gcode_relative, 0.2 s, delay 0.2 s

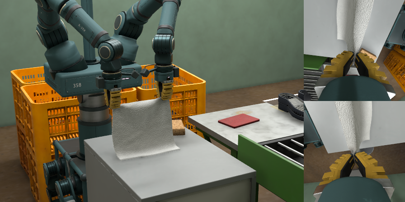R 599 -117 184, 0 0 -100, 100 0 0, 1. L 599 87 186, 0 0 -100, -100 0 0, 2. Camera 2213 -723 722, -87 41 -29, 43 90 -2

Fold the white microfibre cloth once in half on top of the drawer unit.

T1 G91 G1 X23.2 Y-0.6 Z-11.4 A0.0 B-2.0 C0.0 S1.3
T2 G91 G1 X22.9 Y-0.9 Z-11.1 A0.0 B-2.0 C0.0 S2.4
